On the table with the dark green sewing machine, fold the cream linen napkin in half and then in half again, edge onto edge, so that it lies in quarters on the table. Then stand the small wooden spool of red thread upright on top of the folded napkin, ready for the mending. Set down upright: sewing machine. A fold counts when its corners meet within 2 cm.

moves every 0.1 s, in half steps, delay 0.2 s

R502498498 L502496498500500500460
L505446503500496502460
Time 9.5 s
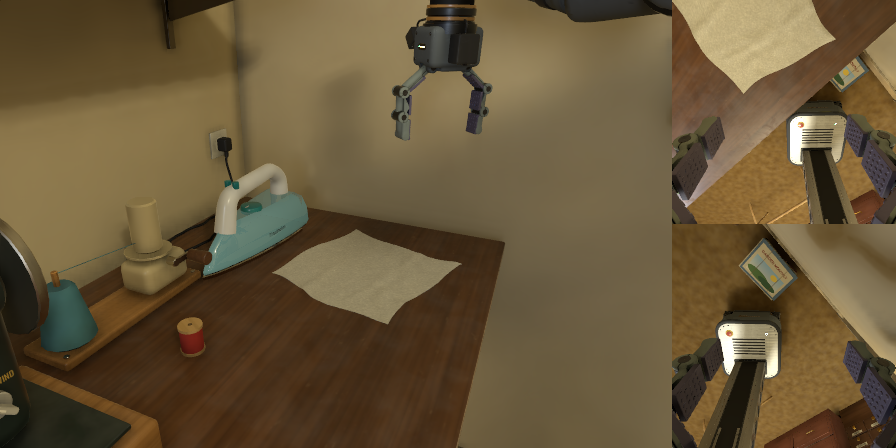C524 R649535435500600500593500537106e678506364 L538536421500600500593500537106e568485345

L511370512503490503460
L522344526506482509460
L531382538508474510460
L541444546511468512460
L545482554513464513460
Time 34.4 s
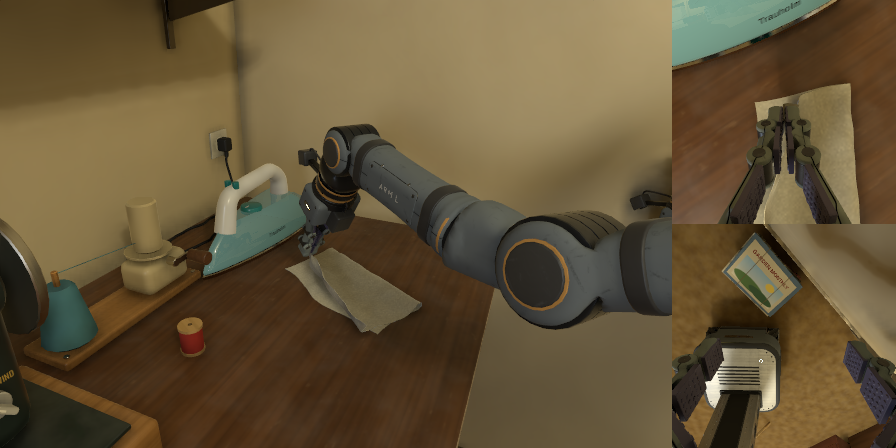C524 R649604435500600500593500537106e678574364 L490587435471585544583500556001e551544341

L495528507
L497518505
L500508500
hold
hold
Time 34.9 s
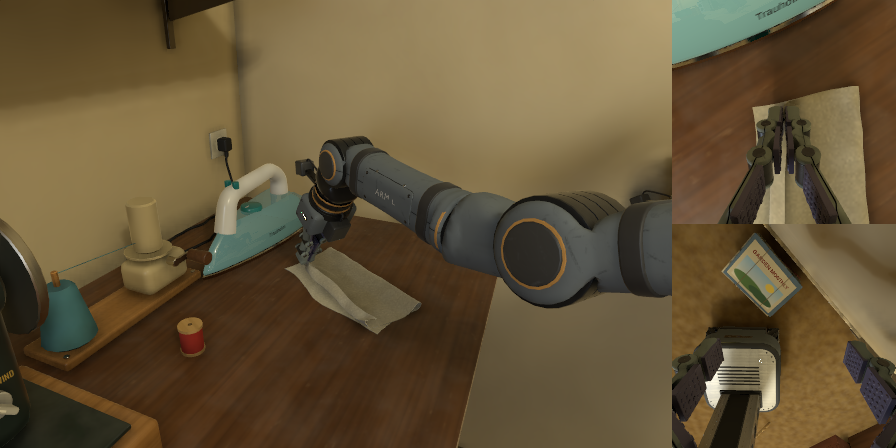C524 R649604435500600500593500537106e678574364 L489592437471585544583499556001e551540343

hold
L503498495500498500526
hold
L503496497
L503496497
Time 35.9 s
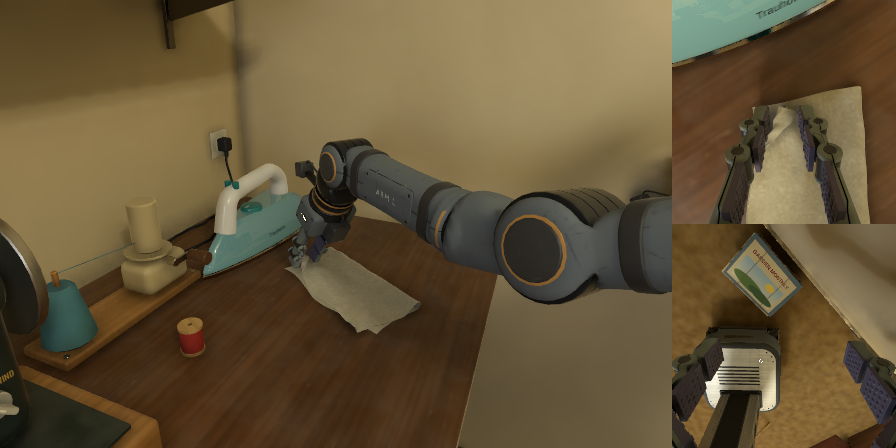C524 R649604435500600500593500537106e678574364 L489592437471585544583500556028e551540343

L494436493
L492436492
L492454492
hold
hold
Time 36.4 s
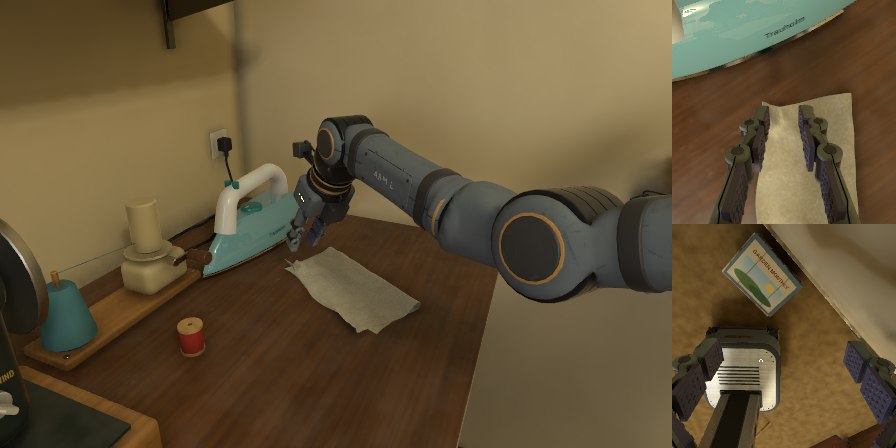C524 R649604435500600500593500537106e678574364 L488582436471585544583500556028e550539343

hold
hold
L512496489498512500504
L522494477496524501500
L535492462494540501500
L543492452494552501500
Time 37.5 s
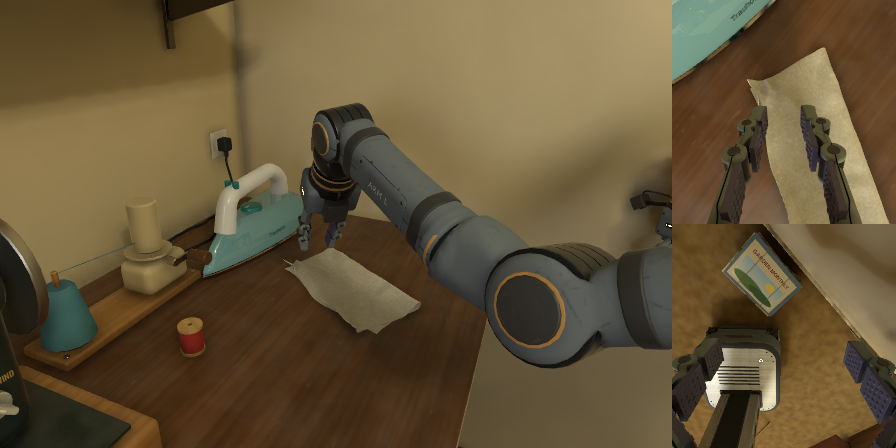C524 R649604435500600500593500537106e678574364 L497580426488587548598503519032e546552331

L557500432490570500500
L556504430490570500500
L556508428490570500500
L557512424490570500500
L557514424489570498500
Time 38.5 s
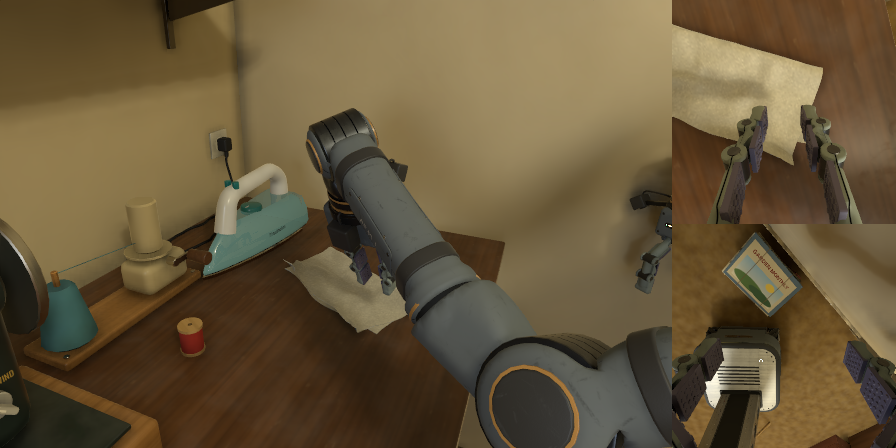C524 R649604435500600500593500537106e678574364 L518583398526592530573502432032e542559315

L513502483498514498500
L505498493
hold
hold
hold
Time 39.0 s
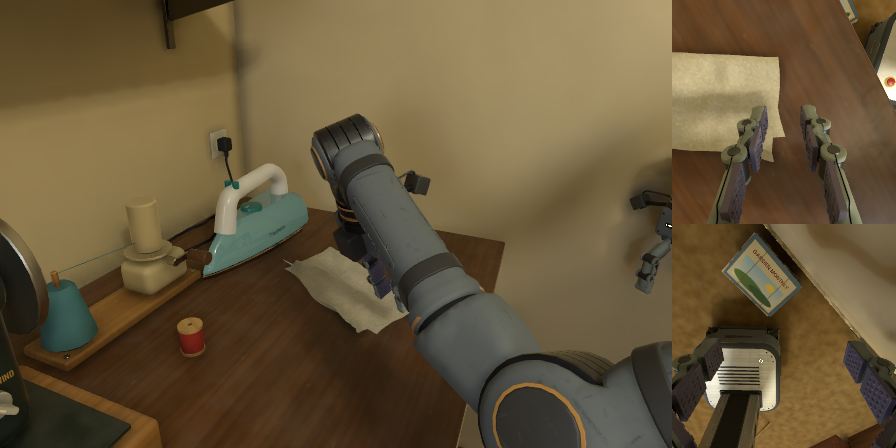C524 R649604435500600500593500537106e678574364 L521584393530593523562500421032e542560314

hold
L498514509
L494530518
L489546525
L489550525
L492546518
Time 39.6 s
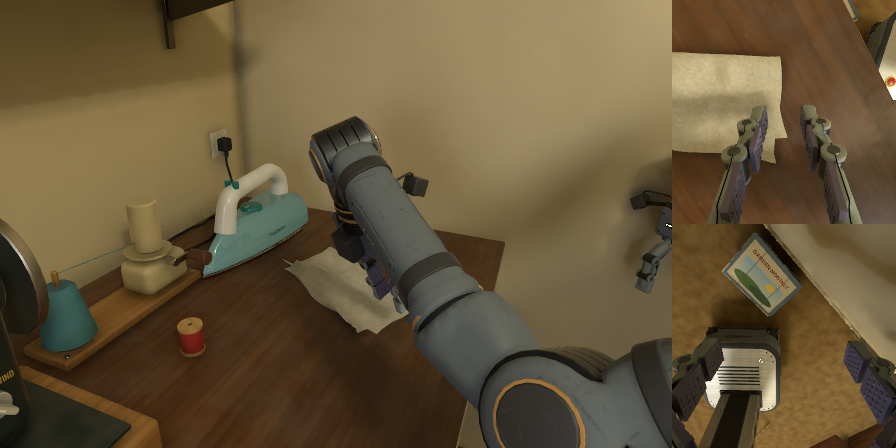C524 R649604435500600500593500537106e677574364 L521586395530593523562499421032e543560316

L498536509
L500522502
hold
hold
hold
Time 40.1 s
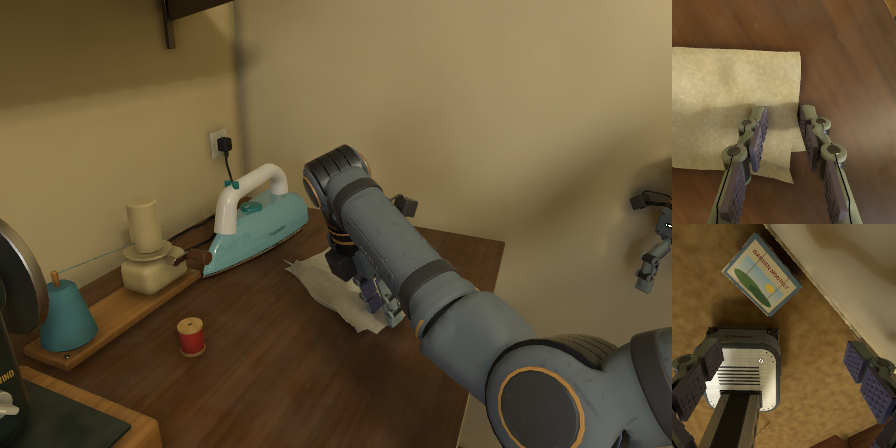C524 R649604435500600500593500537106e677574364 L519594398530593523562500421032e544560318

L502508498
hold
L503508495498500500468
hold
hold
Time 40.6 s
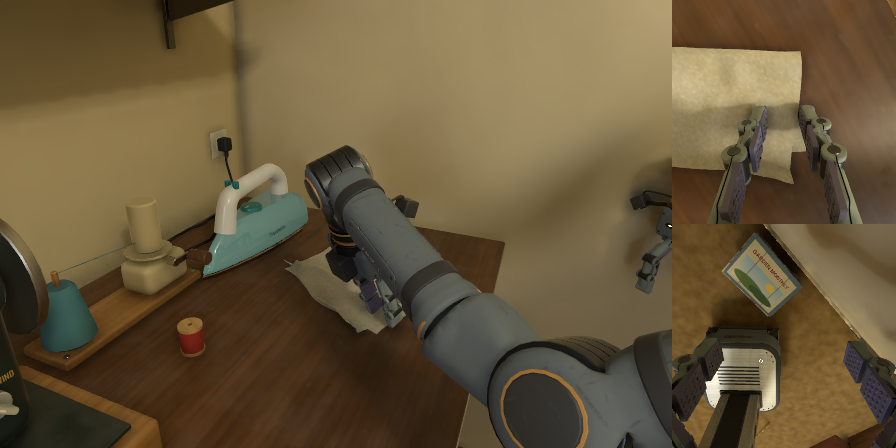C524 R649604435500600500593500537106e677574364 L519594399529593524562501421032e544560318

hold
hold
hold
hold
L502506498
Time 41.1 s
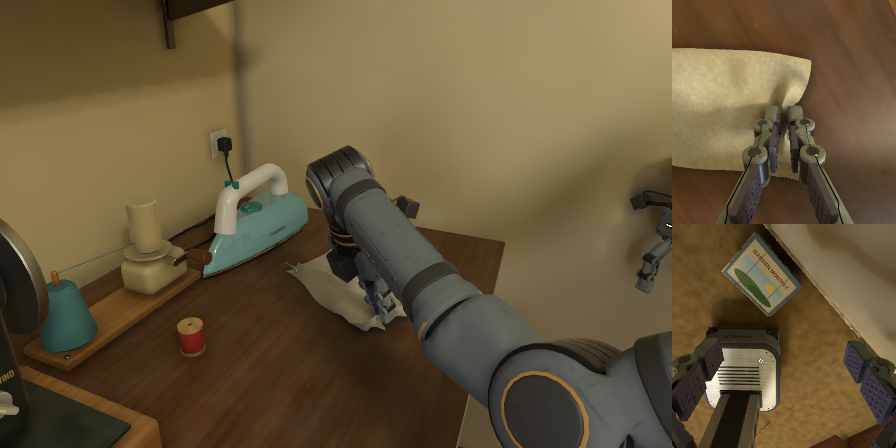C524 R649604435500600500593500537106e677574364 L519594399529593524562501421005e544561318

hold
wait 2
L512496481
L522488462
L536480439501498504500
L542472429504496507500
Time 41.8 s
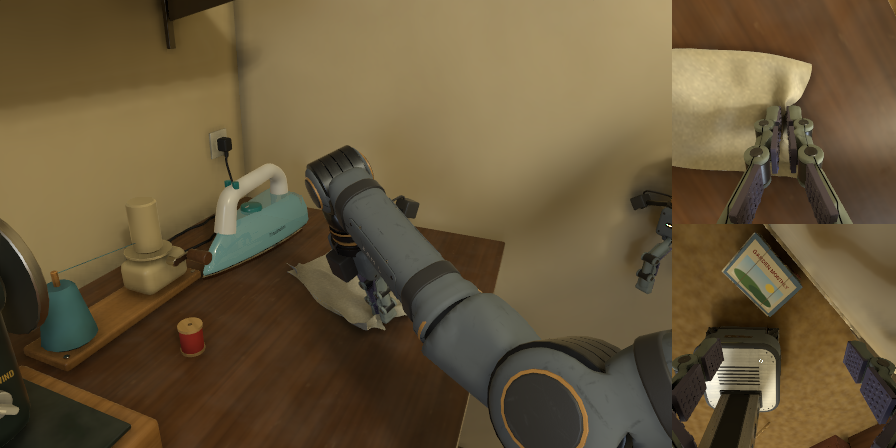C524 R649604435500600500593500537106e677574364 L520594398529593523562501421005e544562316

L538458440504496509500
L523446466504498509500
L498436509502498508500
L475430542500498510500
L456430571501498512500
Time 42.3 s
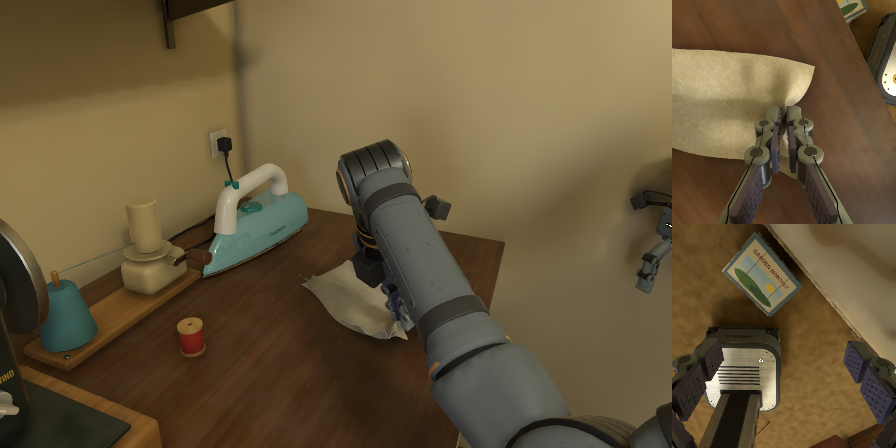C524 R649604435500600500593500537106e678574364 L526587387523594527563507423004e542564304

L445436586501496516500
L439460595502496520500
L434488600503496522500
L436520600503496522500
L439540595504496520500
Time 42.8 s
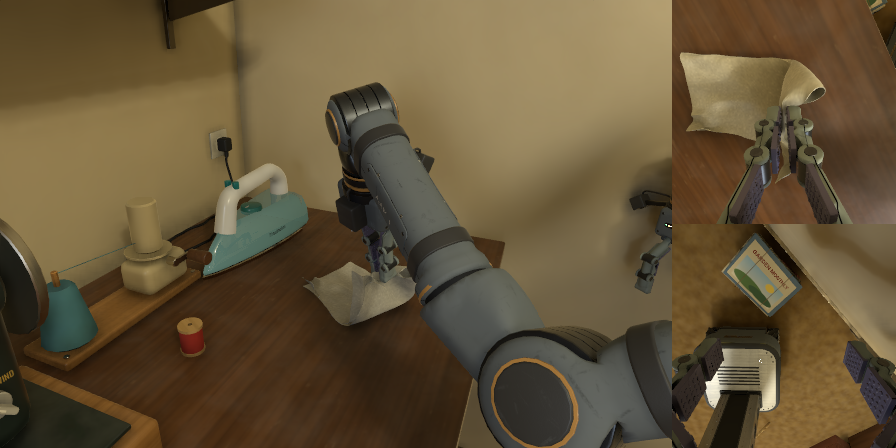C524 R649604435500600500593500537106e677574364 L516576402515595527564512424004e544555325

L448546579503496516500
L460540560
L475526536502498510500
hold
hold
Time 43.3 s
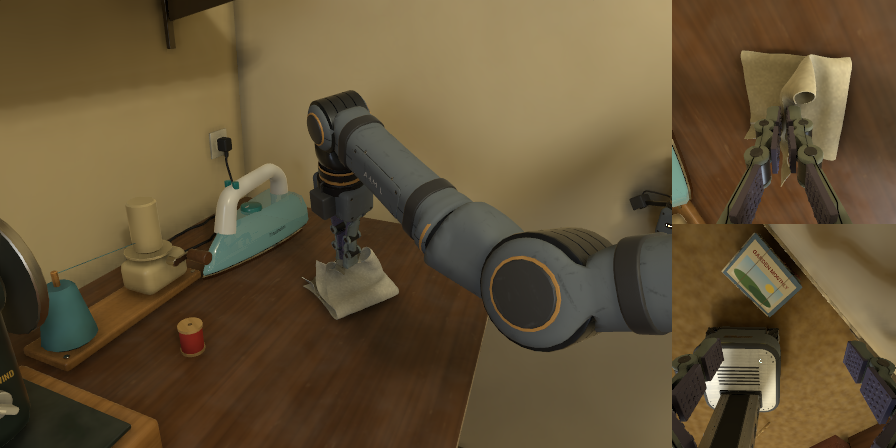C524 R649604435500600500593500537106e677574364 L505583420506596528564518425004e547544338

hold
hold
hold
hold
hold
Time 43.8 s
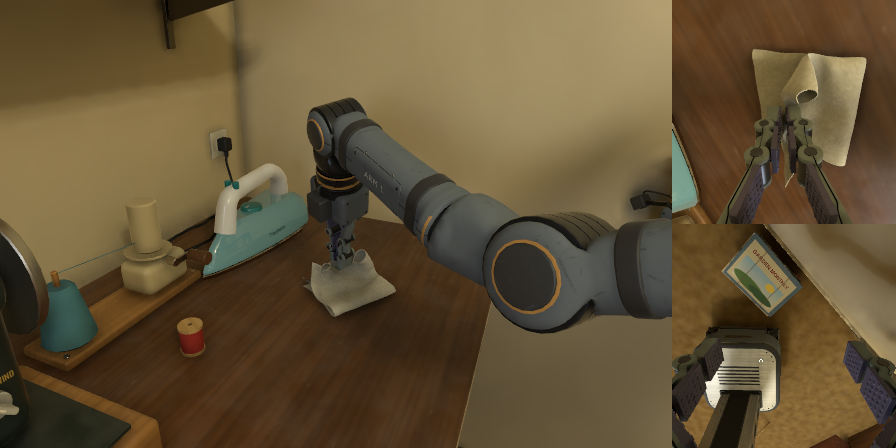C524 R649604435500600500593500537106e678574364 L504584421503596529564520426004e547544338

L497510505
L492522510
L489532517
L489532517
L492522512
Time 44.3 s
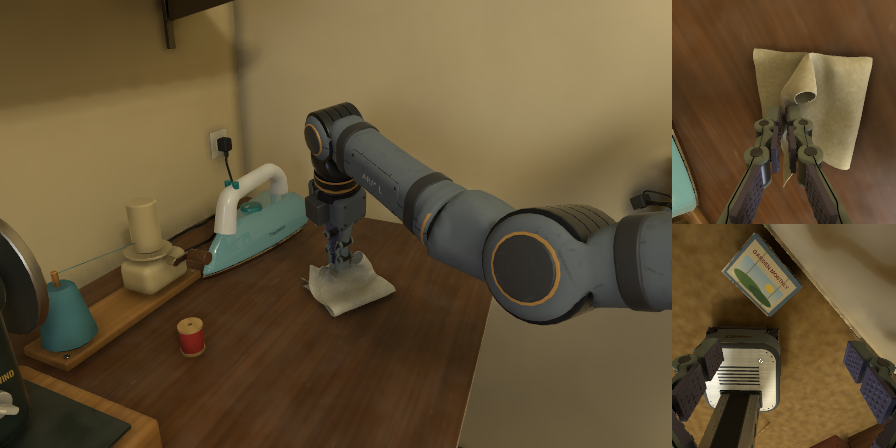C524 R649604435500600500593500537106e678574364 L502588423503596528564520425004e547541340

L497510505
hold
hold
hold
L503498497500500500529
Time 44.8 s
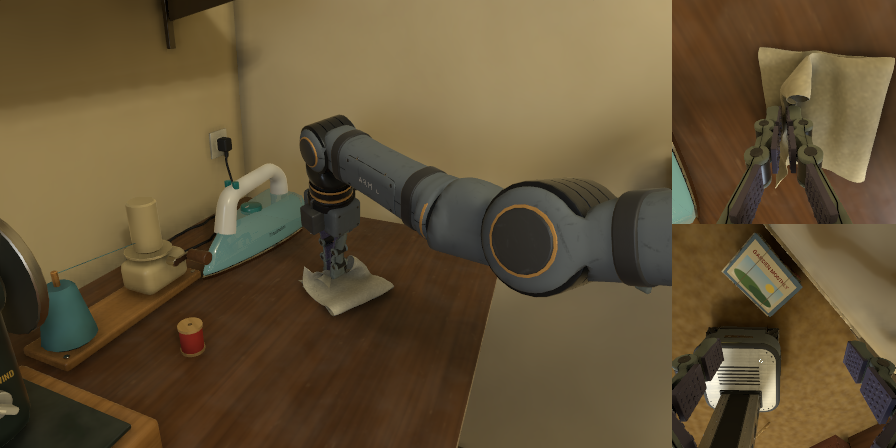C524 R649604435500600500593500537106e678574364 L501591425503596529564520426004e547538342

hold
hold
hold
hold
hold
L502494498
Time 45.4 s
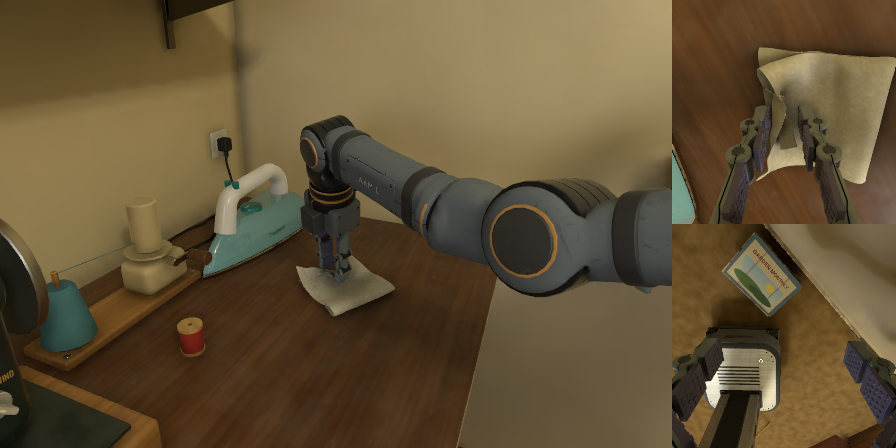C524 R649604435500600500593500537106e678574364 L501591425503596529564520426034e547538342

L498484502
L495472507
L496460511
L499452513
L506452509
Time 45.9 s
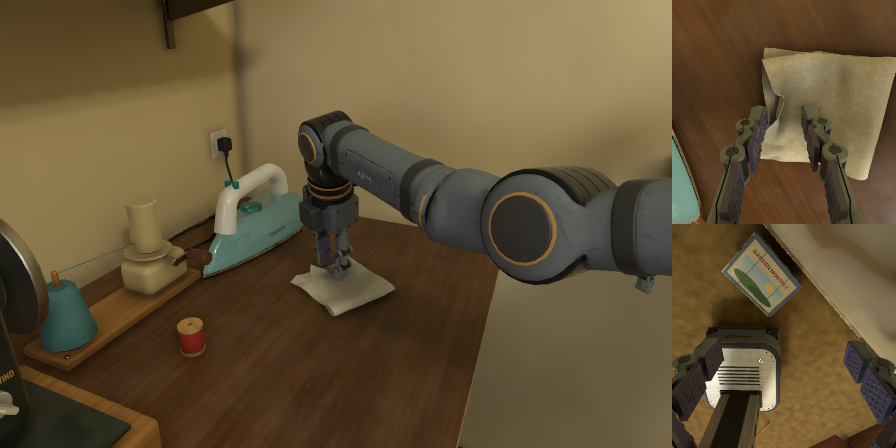C524 R649604435500600500593500537106e678574364 L500588426503596528564520425033e547533344

L513458503
L514472497
L511486495
hold
hold
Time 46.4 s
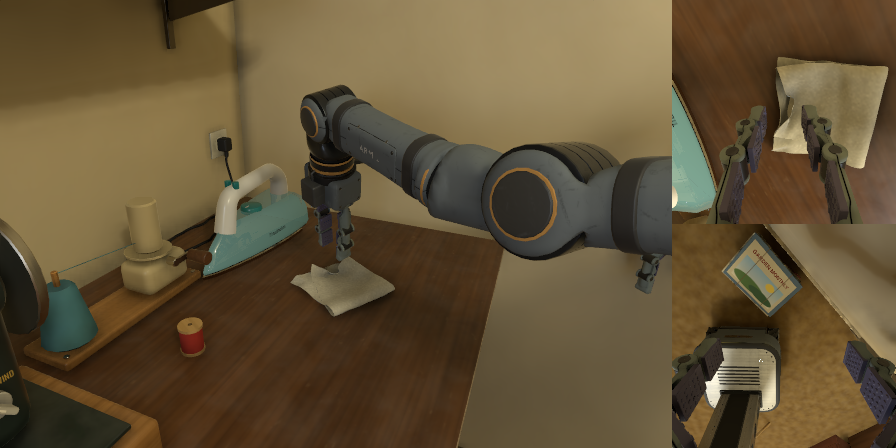C524 R649604435500600500593500537106e678574364 L501581427503596529564520426033e547531345

hold
L500514490502500500492
L495530487
L495544485
L495546487500500500500
L502544489
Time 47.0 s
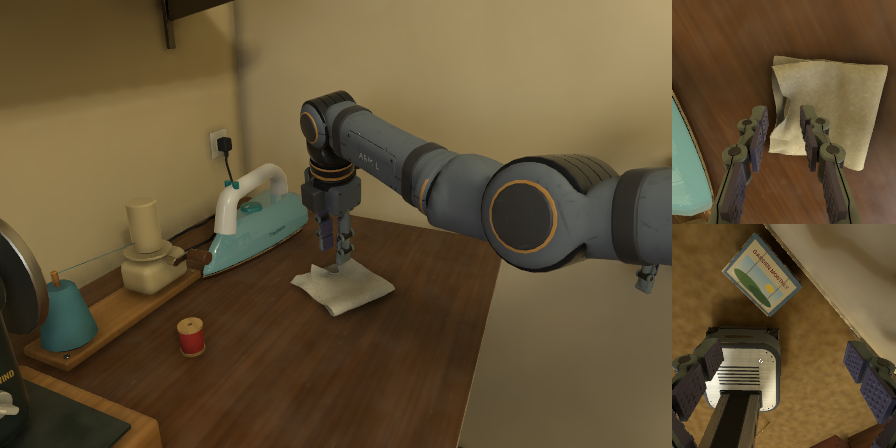C524 R649604435500600500593500537106e678574364 L501585426503596529564521426025e547534343

L503538493
L503524495
hold
hold
hold
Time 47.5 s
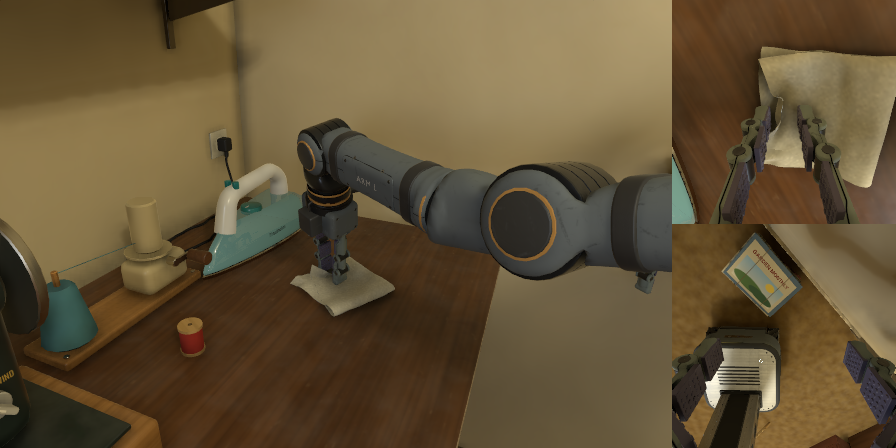C524 R649604435500600500593500537106e678574364 L500592425503596529564520426025e547535343

hold
hold
hold
hold
L505496495
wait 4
L503498497500500500490
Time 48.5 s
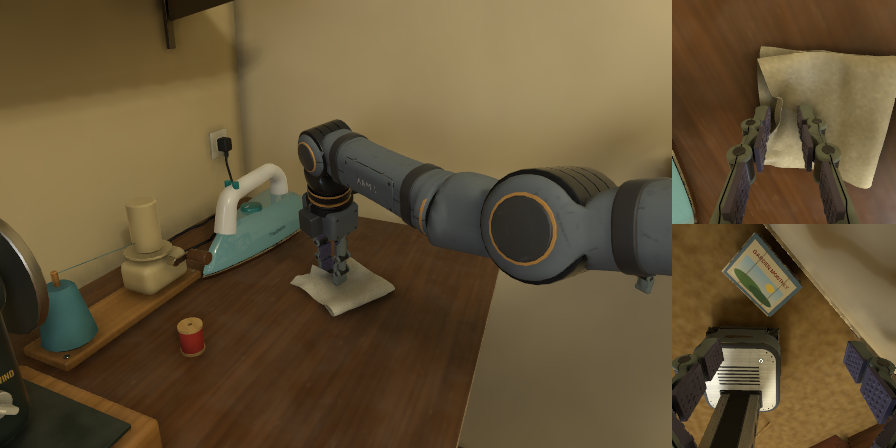C524 R649604435500600500593500537106e678574364 L500592425503596529564520426025e547536343

L503498497500500500490
L503496497500500500490
hold
L503496495500500500491
L503496495500500500492
L503496495500500500490
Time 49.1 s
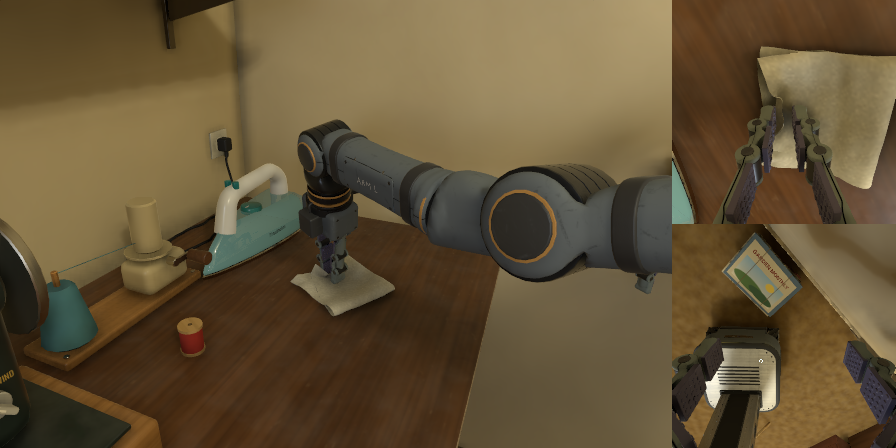C524 R649604435500600500593500537106e678574364 L500592425503596529564520426010e547535343

hold
hold
hold
hold
hold
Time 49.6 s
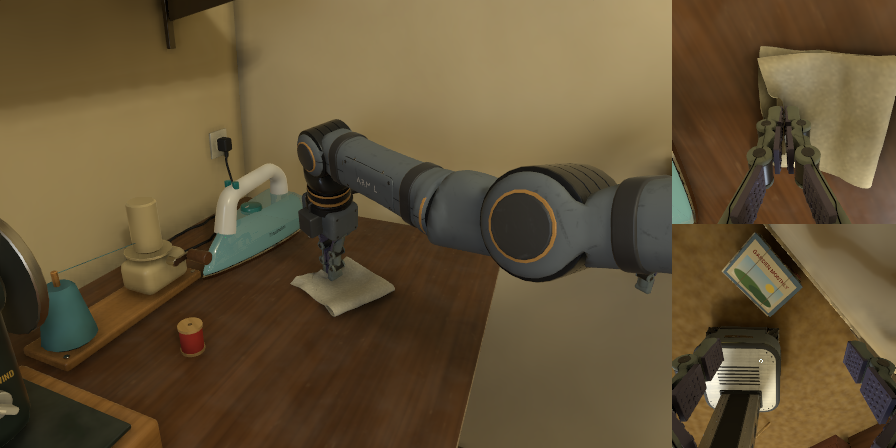C524 R649604435500600500593500537106e678574364 L500592425504596528564520426001e547535343

L494484491
L486474485
L481484480
L484502481
L491514486
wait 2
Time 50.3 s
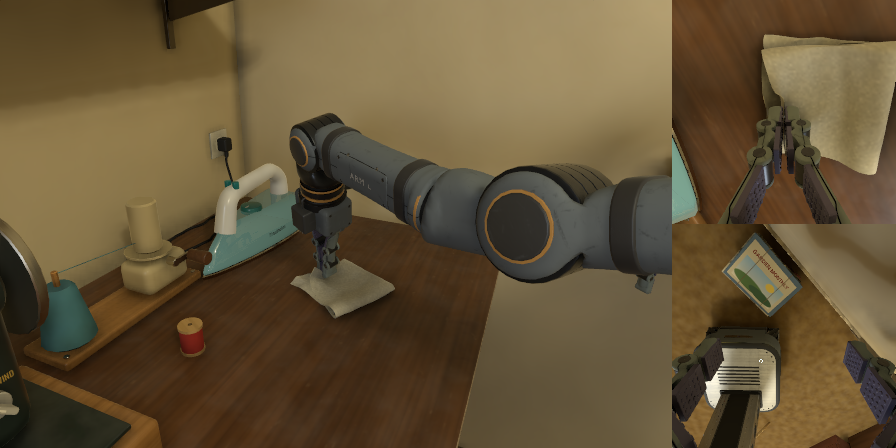C524 R649604435500600500593500537106e678574364 L497591423504596529564520426001e545534342

L503498495
hold
hold
L503496495500500500527
hold
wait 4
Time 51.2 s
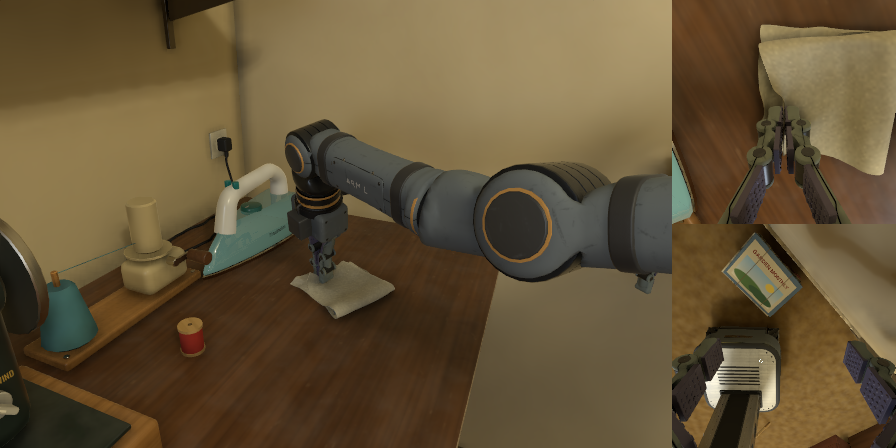C524 R649604435500600500593500537106e678574364 L497592422504596528564520425001e545534342

hold
hold
hold
hold
L502486500
L497466505
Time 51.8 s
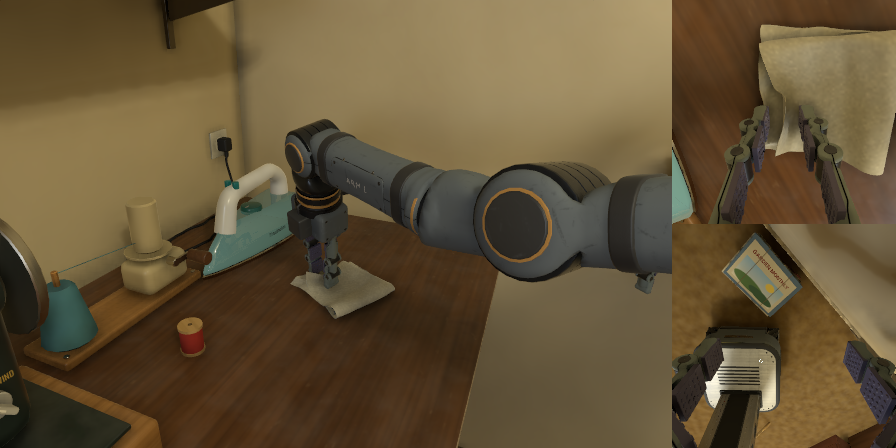C524 R649604435500600500593500537106e678574364 L497592422504596528564520425028e545534342

L492448508502490500500
L489442506506474499500
L488448503508456498500
L489460498511444495500
L489472496511438495500
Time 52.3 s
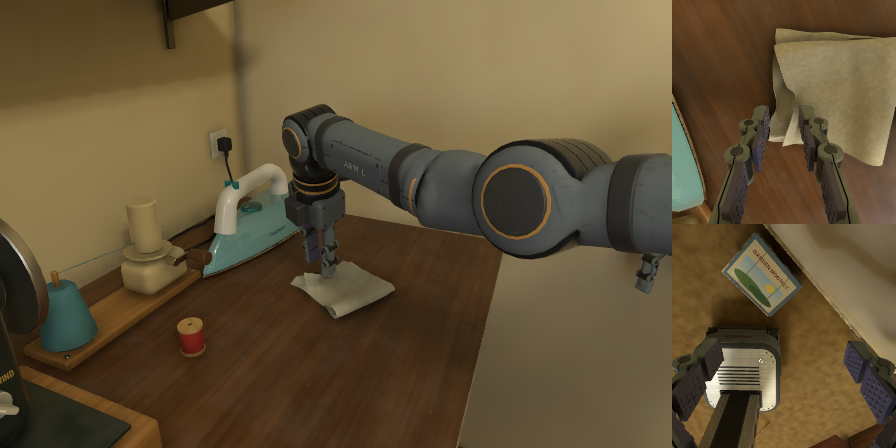C524 R649604435500600500593500537106e678574364 L495585424502595530569520431028e545532342

L491482496511436495500
L491486496511436495500
L491490496511436495500
L490490494513436495500
L490492494513436495500
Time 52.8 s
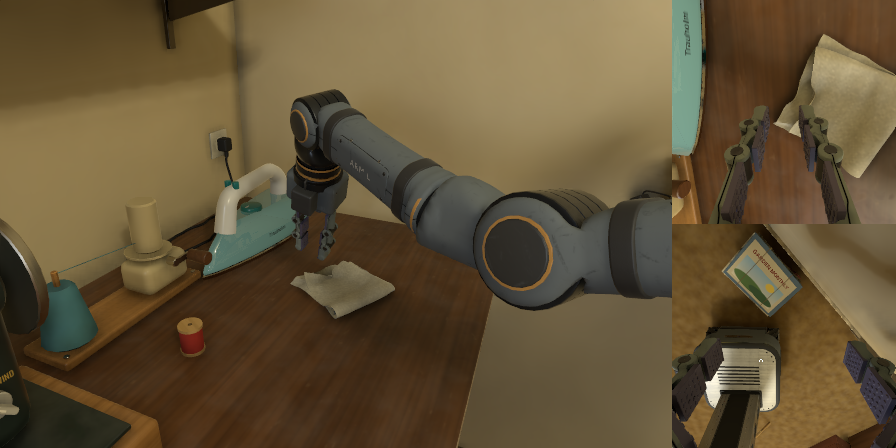C524 R649604435500600500593500537106e678574364 L492580424490593536592522468028e545541338

L492494493513436495500
L492496493511436495500
L492496493511436495500
L492498493511436495500
L492496493511436495500
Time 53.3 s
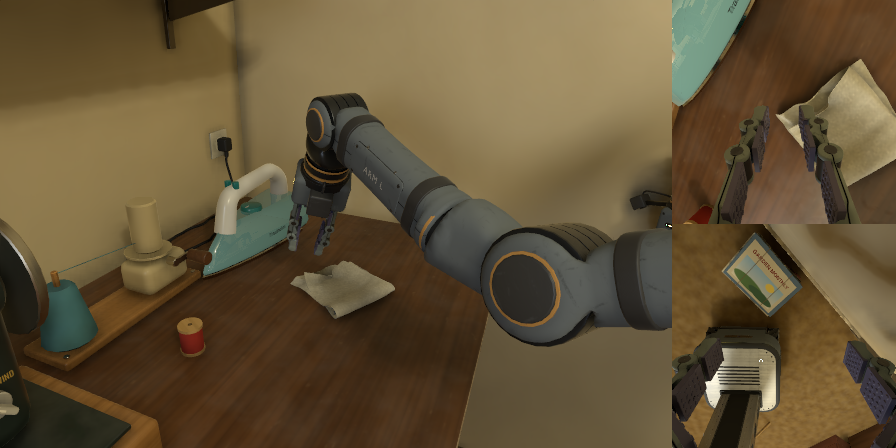C524 R649604435500600500593500537106e678574364 L490579423477590536597519513028e547547336

L492498493511434495500
L492498493511434495500
L493500495513432495500
L493502495513430495500
L495504495513428495500
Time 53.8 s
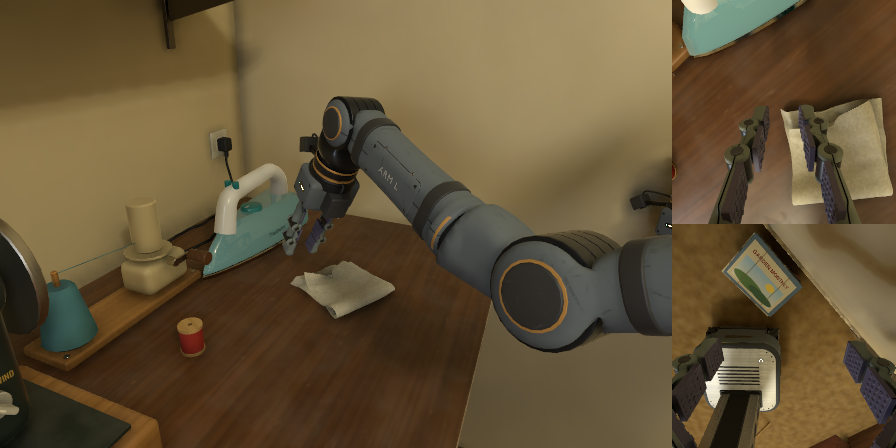C524 R649604435500600500593500537106e677574364 L488579422465589530582513556028e550548338

L497508497513428495500
L500514498513428495500
L502516500511434495500
L502514500509446496500
L504508499508462498500
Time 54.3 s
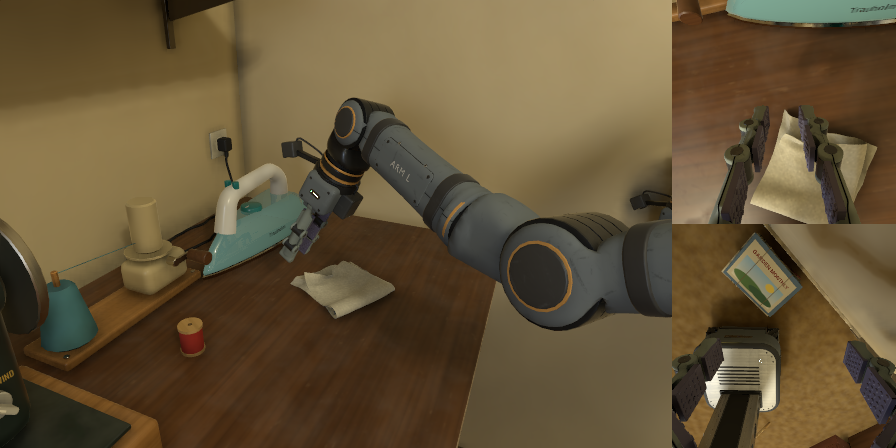C524 R649604435500600500593500537106e678574364 L487581422457588518545504589028e553543343

L503504497504480499500
hold
hold
hold
hold
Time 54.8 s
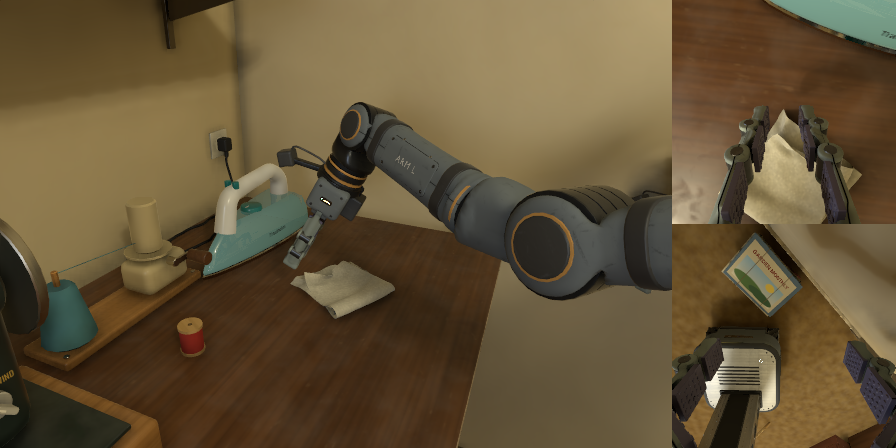C524 R649604435500600500593500537106e678574364 L487583422455588511525500597028e554540345

hold
hold
L500498498
hold
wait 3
L501510496
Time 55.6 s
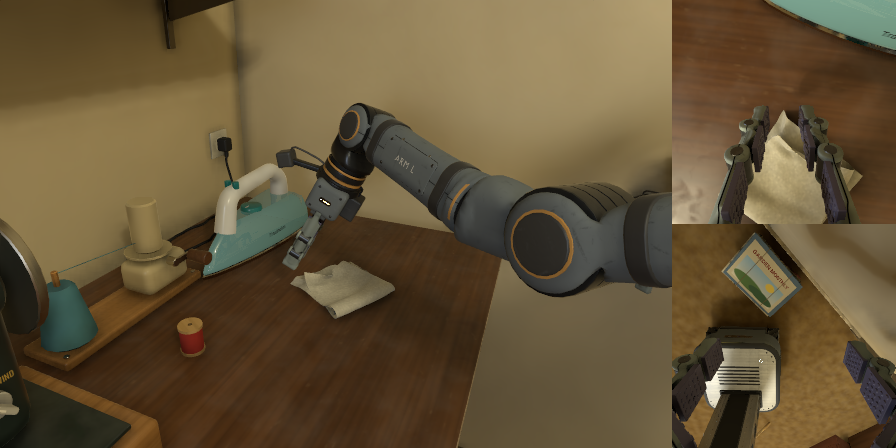C524 R649604435500600500593500537106e678574364 L487584422455588512525500597028e554540345

L501526494
L500538492
L501542494
L503538495
L505532495
L505520497
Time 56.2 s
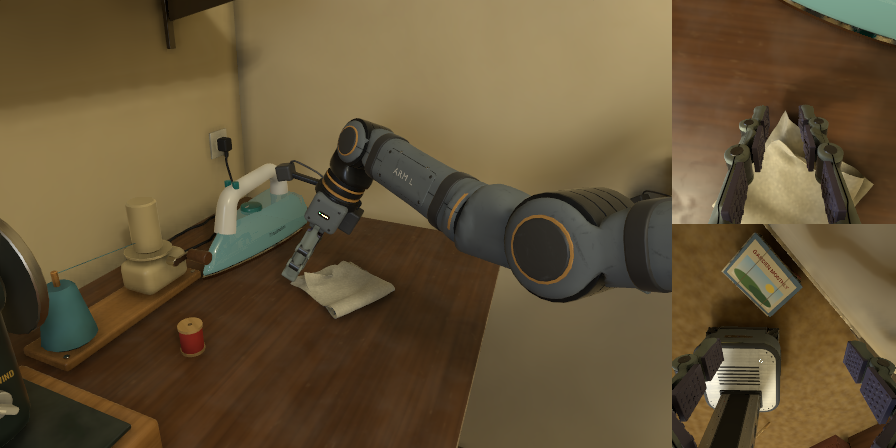C524 R649604435500600500593500537106e678574364 L486590422455588511525500597028e554541345

hold
hold
hold
L503496495500500500472
hold
hold
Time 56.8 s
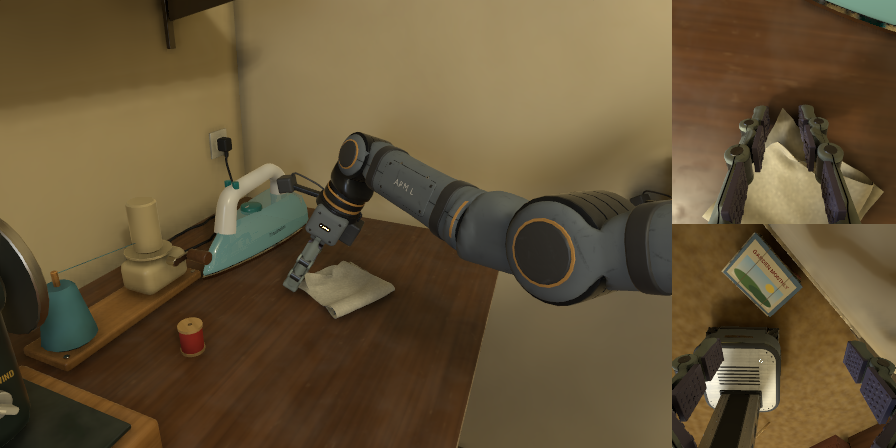C524 R649604435500600500593500537106e678574364 L487593422455588512525500597028e554542345

hold
L502498498
hold
hold
hold
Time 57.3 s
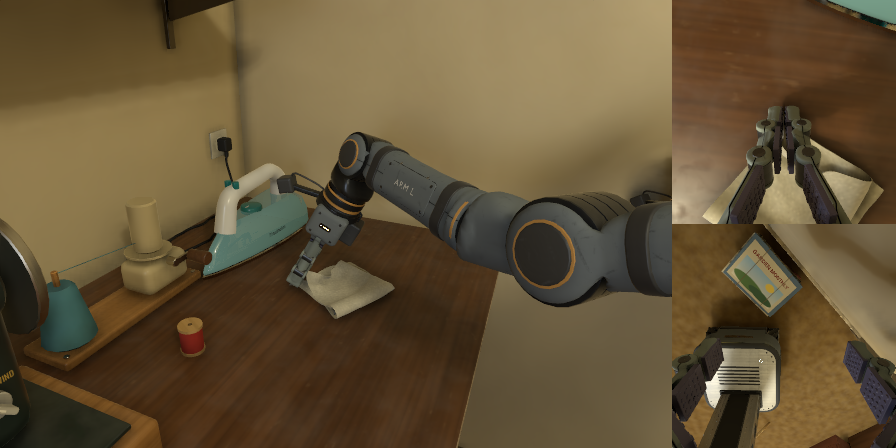C524 R649604435500600500593500537106e678574364 L487593422455588511525500597001e554542345

L503494497
L507480496
L511464495
L523456495
L536462494
L536484494
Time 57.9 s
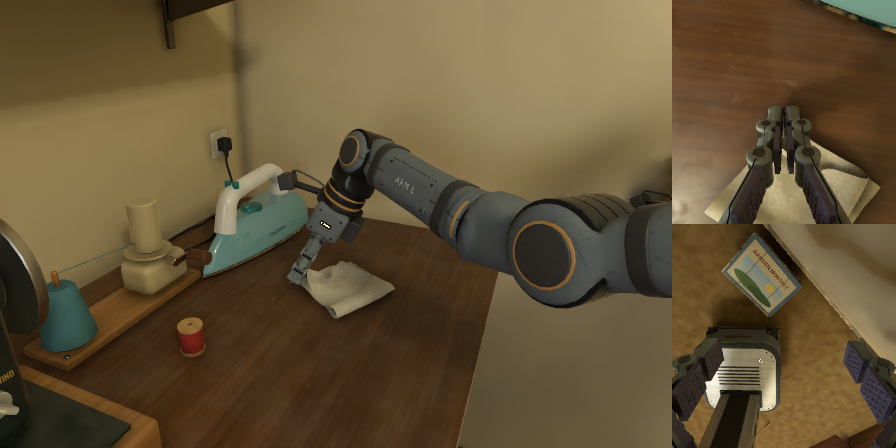C524 R649604435500600500593500537106e678574364 L487590422455588512525500597001e555543344

L523506495
L507524496
L495528497
L493522497
hold
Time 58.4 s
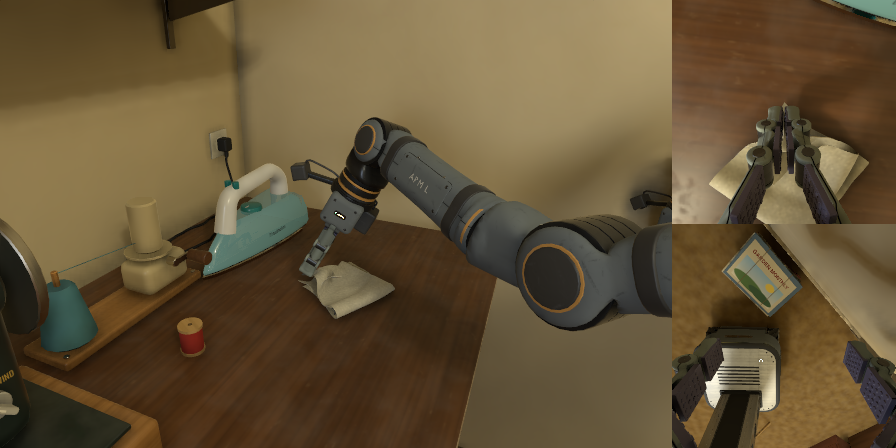C524 R649604435500600500593500537106e678574364 L492590421455588511525500597001e556547343

hold
hold
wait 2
L502496498500500500514
hold
hold
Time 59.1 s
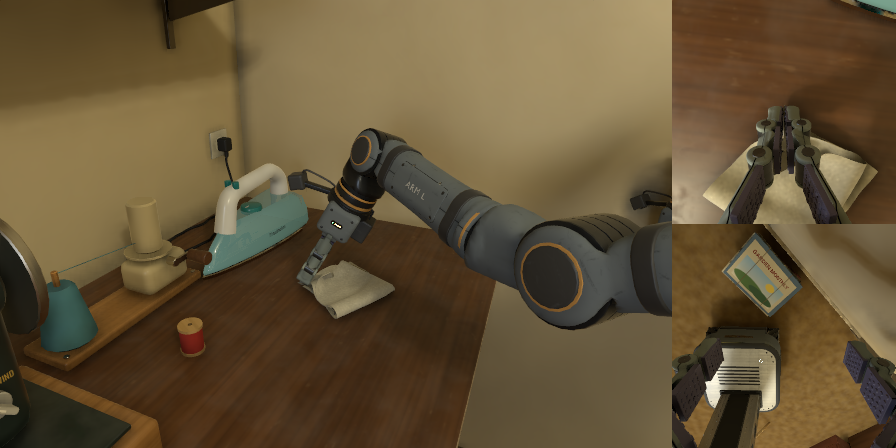C524 R649604435500600500593500537106e678574364 L491592421455588511525500597001e556547343

hold
hold
hold
L500490498
L496472499
L498454498
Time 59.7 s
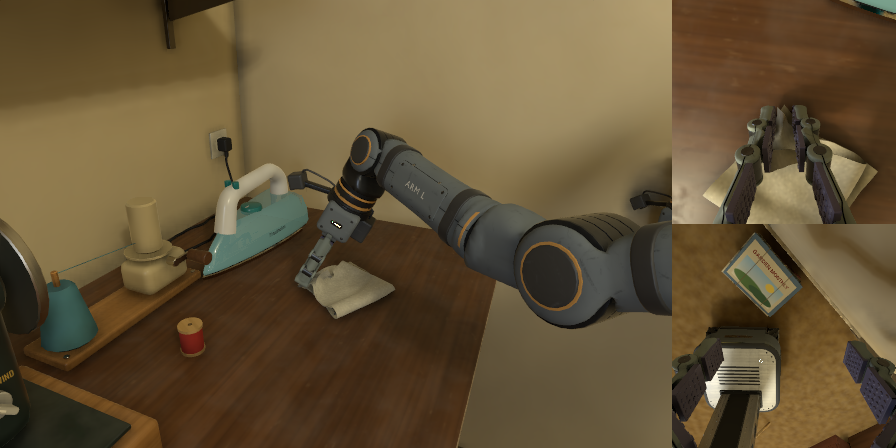C524 R649604435500600500593500537106e678574364 L491592421455588511525500597016e556546343

L509442496
L525446492
L541458489
L541472491
L531486493
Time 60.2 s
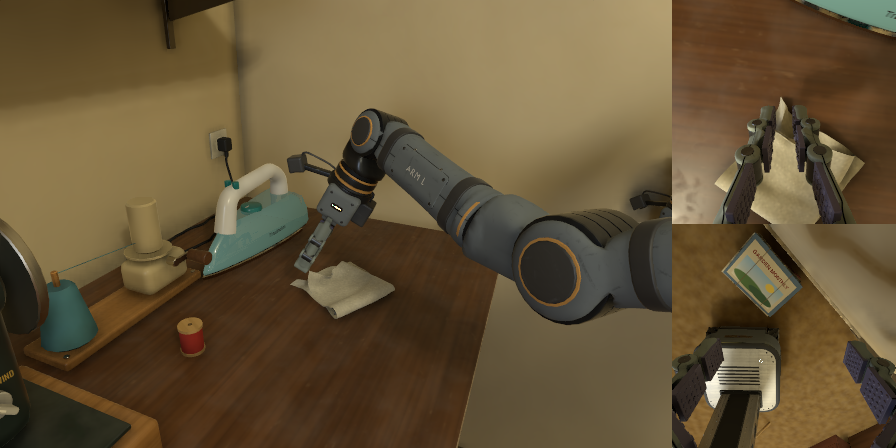C524 R649604435500600500593500537106e678574364 L492583421455588512525500597016e557547343

hold
L505498497
hold
hold
hold
